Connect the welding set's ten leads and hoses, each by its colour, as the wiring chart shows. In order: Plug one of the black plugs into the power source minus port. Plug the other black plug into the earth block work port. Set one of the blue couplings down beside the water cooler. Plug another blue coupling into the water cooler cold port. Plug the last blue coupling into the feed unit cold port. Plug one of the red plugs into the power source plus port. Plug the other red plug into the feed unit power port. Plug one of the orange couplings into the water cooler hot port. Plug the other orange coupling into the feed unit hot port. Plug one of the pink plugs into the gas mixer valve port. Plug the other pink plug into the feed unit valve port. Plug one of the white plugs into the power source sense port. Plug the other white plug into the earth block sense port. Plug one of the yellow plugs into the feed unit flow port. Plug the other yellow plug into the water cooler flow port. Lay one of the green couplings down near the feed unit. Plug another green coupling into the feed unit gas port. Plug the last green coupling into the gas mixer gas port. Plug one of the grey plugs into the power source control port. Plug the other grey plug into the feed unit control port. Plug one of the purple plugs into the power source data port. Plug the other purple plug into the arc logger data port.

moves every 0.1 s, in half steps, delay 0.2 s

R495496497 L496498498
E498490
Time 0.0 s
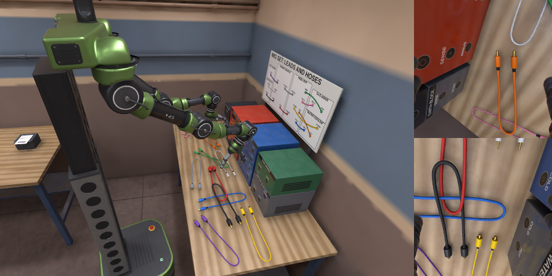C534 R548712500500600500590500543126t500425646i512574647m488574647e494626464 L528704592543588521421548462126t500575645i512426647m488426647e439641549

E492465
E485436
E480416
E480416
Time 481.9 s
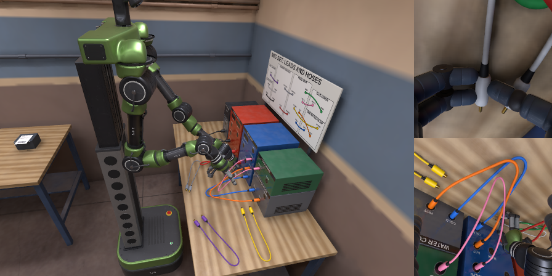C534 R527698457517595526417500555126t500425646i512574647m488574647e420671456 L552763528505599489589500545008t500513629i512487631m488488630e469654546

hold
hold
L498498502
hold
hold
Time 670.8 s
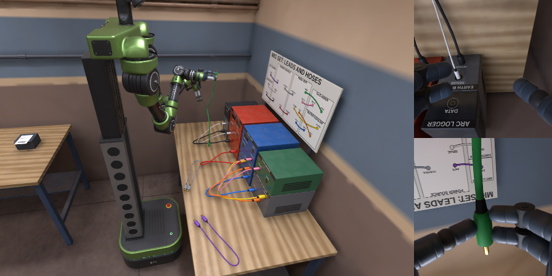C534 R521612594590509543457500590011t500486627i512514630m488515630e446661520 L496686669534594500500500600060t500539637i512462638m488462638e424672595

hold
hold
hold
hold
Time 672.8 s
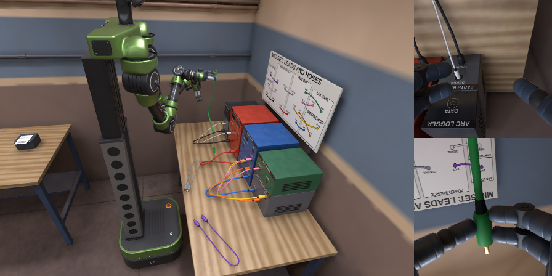C534 R521612594590509543457500590011t500486627i512514630m488515630e446661520 L496686669534594500500500600060t500539637i512462638m488462638e424672595

hold
hold
hold
hold
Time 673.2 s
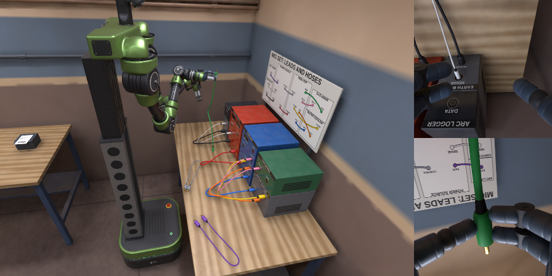C534 R521612594590509543457500590011t500486627i512514630m488515630e446661520 L496686669534594500500500600060t500539637i512462638m488462638e424672595

hold
hold
hold
hold
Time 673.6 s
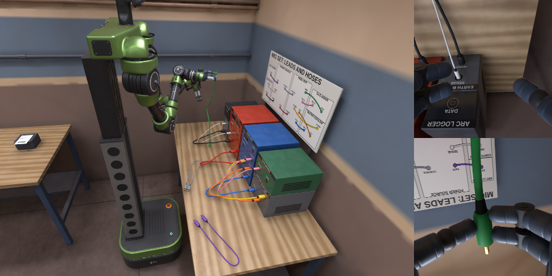C534 R521612594590509543457500590011t500486627i512514630m488515630e446661520 L496686669534594500500500600060t500539637i512462638m488462638e424672595

hold
hold
hold
hold
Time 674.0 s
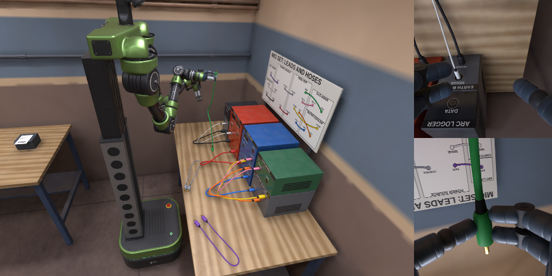C534 R521612594590509543457500590011t500486627i512514630m488515630e446661520 L496686669534594500500500600060t500539637i512462638m488462638e424672595

hold
hold
hold
hold
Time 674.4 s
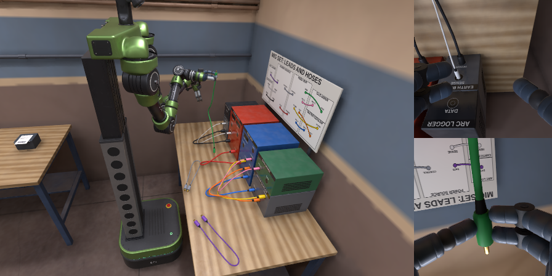C534 R521612594590509543457500590011t500486627i512514630m488515630e446661520 L496686669534594500500500600060t500539637i512462638m488462638e424672595

hold
hold
hold
hold
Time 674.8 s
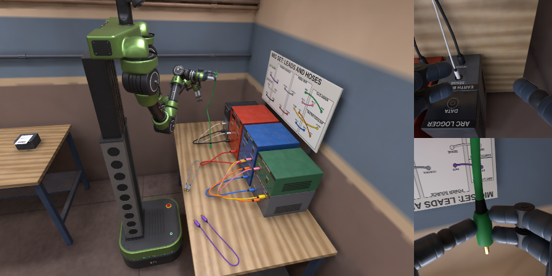C534 R521612594590509543457500590011t500486627i512514630m488515630e446661520 L496686669534594500500500600060t500539637i512462638m488462638e424672595

hold
hold
hold
hold
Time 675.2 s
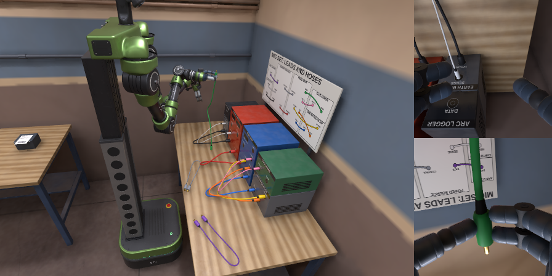C534 R521612594590509543457500590011t500486627i512514630m488515630e446661520 L496686669534594500500500600060t500539637i512462638m488462638e424672595

hold
hold
hold
hold
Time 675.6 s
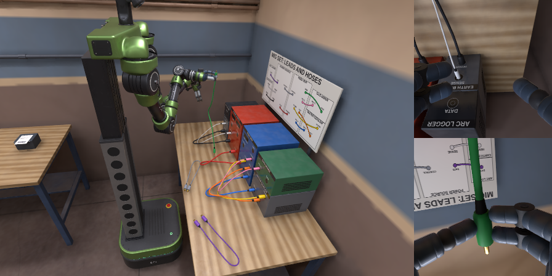C534 R521612594590509543457500590011t500486627i512514630m488515630e446661520 L496686669534594500500500600060t500539637i512462638m488462638e424672595

hold
hold
hold
R496508494
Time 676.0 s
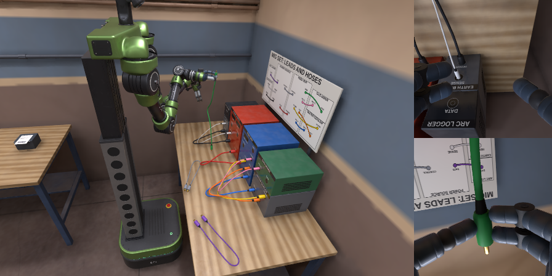C534 R521612594590509543457500590011t500486627i512514630m488515630e446661520 L496686669534594500500500600060t500539637i512462638m488462638e424672595

R494518492500502502500
R490538488498502504500
R485556483498502506500t500503499i500496498m500496498
R481572469496504508500
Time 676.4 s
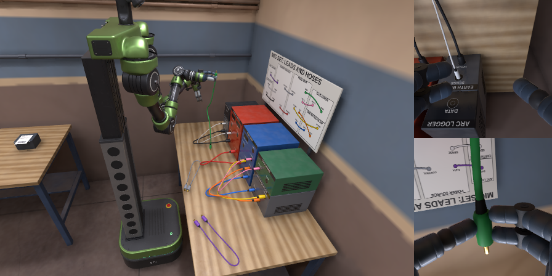C534 R521614594590509543457500590011t500486627i512514630m488515630e445662519 L496686669534594500500500600060t500539637i512462638m488462638e424672595

R480580455494504510500
R479582439493506514500
R481578429493506516500
R483574423493506518500
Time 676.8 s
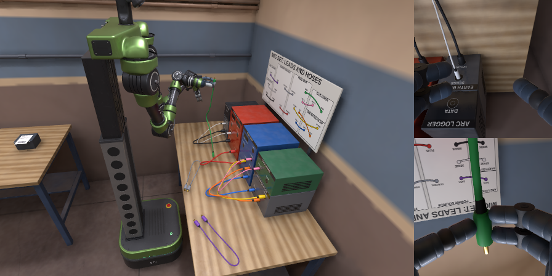C534 R518625589590514541459500591011t500486628i512514630m488514630e443666511 L496686669534594500500500600060t500539637i512462638m488462638e424672595

R487572418491506520500
R490570416491506522500
R494570414491506522500
R500570414491508524500
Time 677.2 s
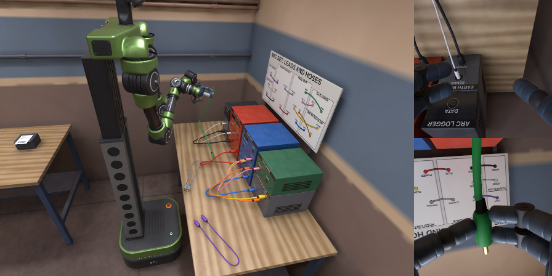C534 R516638577589525537461500592011t500486628i512514630m488514630e441670500 L496686669534594500500500600060t500539637i512462638m488462638e424672595

R506568412489508524500
R510568411489508526500
R514566411489506528500
R516566413491506528500
